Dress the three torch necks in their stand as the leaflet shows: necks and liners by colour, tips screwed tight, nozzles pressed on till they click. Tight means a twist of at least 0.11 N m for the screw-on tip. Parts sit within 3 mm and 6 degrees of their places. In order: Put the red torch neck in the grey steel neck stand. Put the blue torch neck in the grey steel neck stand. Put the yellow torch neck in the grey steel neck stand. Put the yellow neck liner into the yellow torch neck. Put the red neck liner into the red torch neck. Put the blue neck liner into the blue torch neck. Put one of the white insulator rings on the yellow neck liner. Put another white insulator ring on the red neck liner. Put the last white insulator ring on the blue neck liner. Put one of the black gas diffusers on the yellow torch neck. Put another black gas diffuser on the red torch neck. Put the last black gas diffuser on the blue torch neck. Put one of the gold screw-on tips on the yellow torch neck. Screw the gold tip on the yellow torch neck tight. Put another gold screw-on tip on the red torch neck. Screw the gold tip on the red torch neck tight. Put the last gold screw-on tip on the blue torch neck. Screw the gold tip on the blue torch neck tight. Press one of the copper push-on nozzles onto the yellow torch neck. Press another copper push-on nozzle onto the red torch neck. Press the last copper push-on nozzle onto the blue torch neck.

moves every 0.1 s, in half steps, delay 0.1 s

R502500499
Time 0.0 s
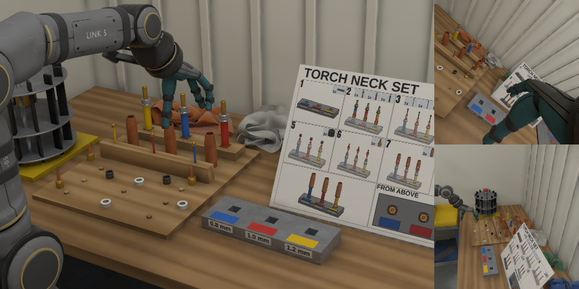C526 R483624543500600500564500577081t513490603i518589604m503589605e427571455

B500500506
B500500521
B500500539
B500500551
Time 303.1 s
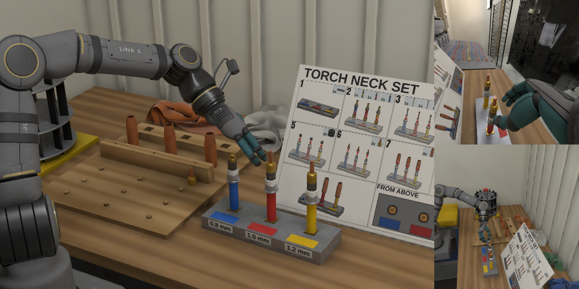C526 R511649557551585515527500404030t513518604i518561605m503560605e415595532

R410502571492470523500
R417516573489466526500
R431524571487464528500
R442530566485462529500
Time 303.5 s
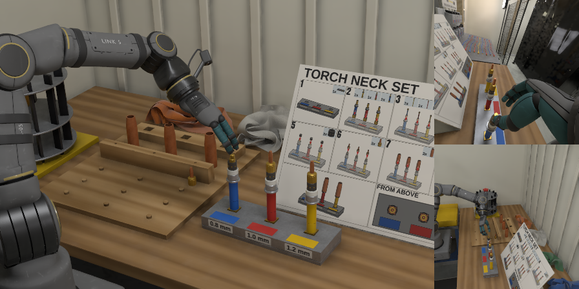C526 R498650568537591517543500410030t513518604i518561605m503560605e412593529

R451534563485462529500
R457536562485462527500
R460540565482462526500
R463542568482462524500
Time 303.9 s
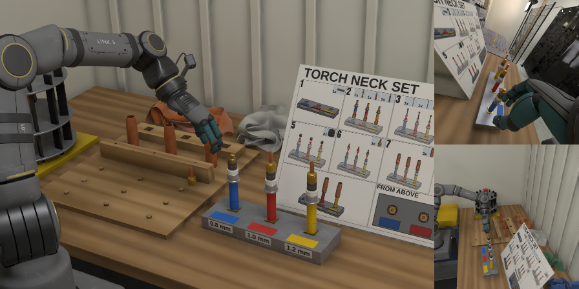C526 R491655577522596516558500419030t513518604i518561605m503560605e412594531

R463550575480462524500
R462558581479462522500
R464566587481466520500
R468572588484470517500
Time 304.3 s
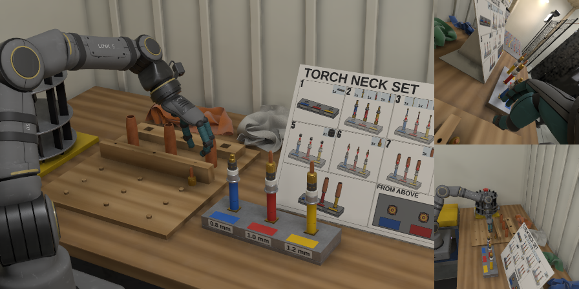C526 R484663588508599508573499432030t513518604i518561605m503560605e413598538

R476566577487476512500
R484554561492484508500
R492534538495490505500
R495518520
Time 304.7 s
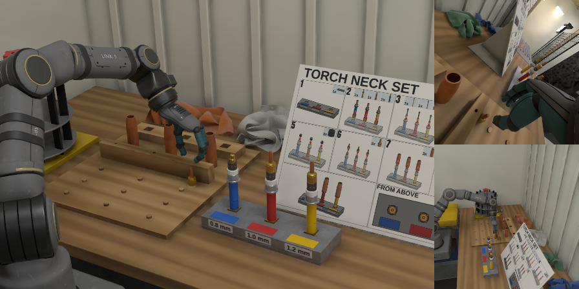C526 R480673600501600501581500441030t513518604i518561605m503560605e414608549

hold
hold
hold
hold
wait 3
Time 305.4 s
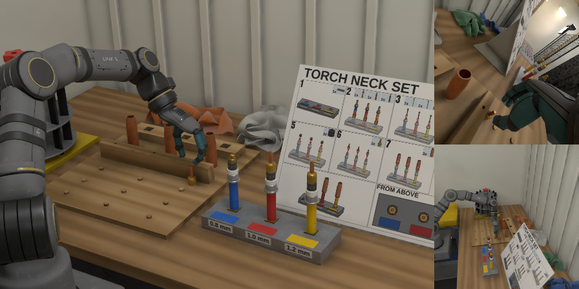C526 R479674601500600501582500442030t513518604i518561605m503560605e415608550

R502522499
R502546499
R502566499
R502572499
R501562498
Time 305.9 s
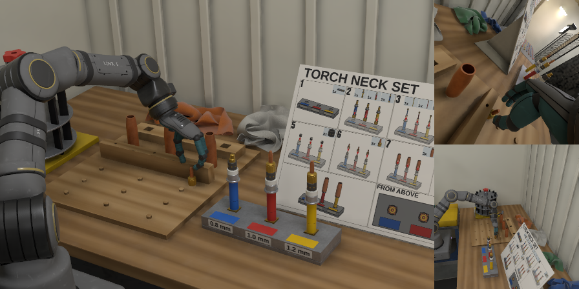C526 R480680601500600500582500442030t513518604i518561605m503560605e415611552

R501548498
R501530498
hold
hold
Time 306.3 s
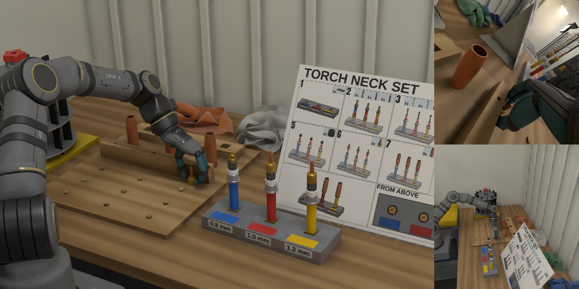C526 R479688601500600500582500442030t513518604i518561605m503560605e414613553

hold
hold
Rt500503500i500498500m500497500
Rt500505500i500496500m500495500
Ri500495500m500495500
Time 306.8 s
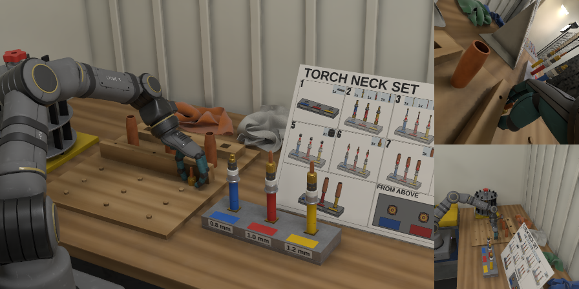C526 R479688601500600500582500442026t513520604i518559605m503558605e414613553

Rt500504500i500495500m500495500
Rt500504500i500495500m500495500
Ri500495500m500495500
Rt500503500i500495500m500494500
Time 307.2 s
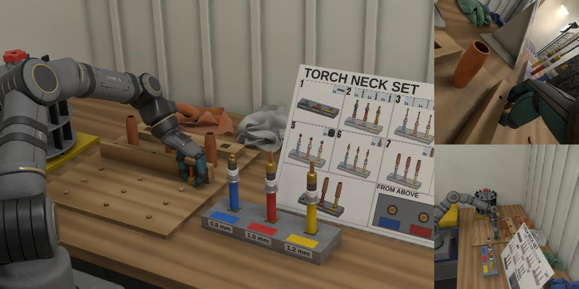C526 R479688601500600501582500442016t513524604i518554605m503553606e414613553

Rt500504500i500495500m500494500
Rt500499500i501500500m500494500
Rt500503499i500498499m500499499
Rt500507498i500496498m500499498
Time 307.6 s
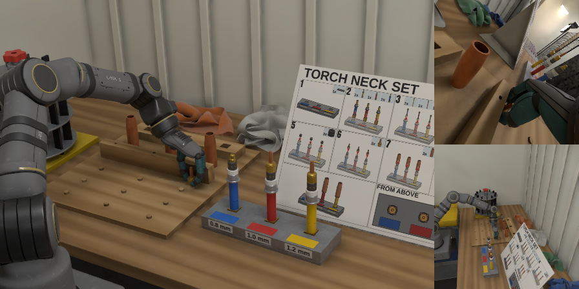C526 R480688601500600501582500442013t513524605i518551606m503548606e414613553

Rm500500499
Rt500505498i500497499
Rt501506498m500498499
Rt501505499
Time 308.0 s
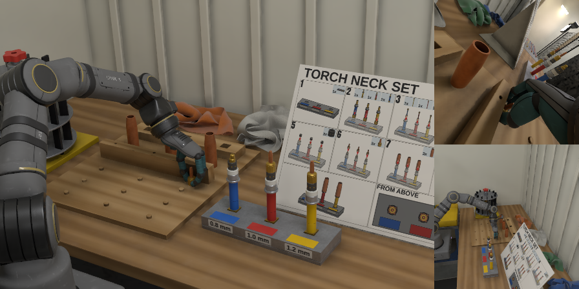C526 R479688601500600501582500442012t513526604i518551605m503549606e414613553

R502498499
R502484499
R505466495
R513440480
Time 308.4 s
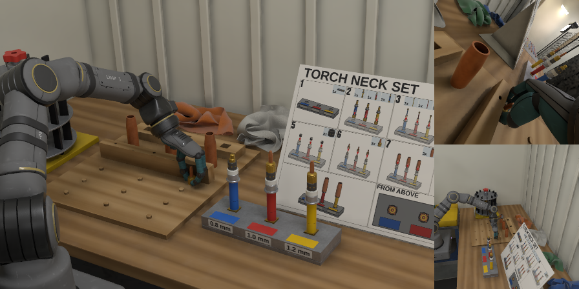C526 R480687601500600501582500442012t513525604i518551605m503549605e414612553

R525422462498498501500
R536412444498490501500
R542410436498478501500
R542420436500450500500t501506498i499496499
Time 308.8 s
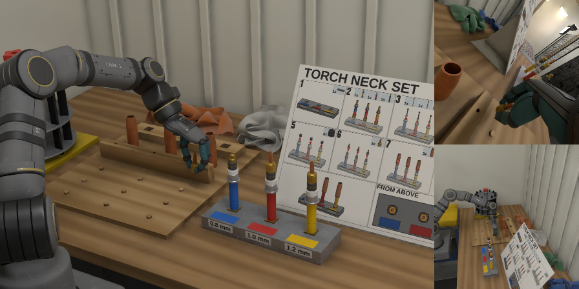C526 R483676595500600500583500444012t513526604i518551605m503549605e415607549

R538432442500422500500t501507498
R532446450500400500500t501508498i499495499
R526458460500388500500
R520466467500384500500
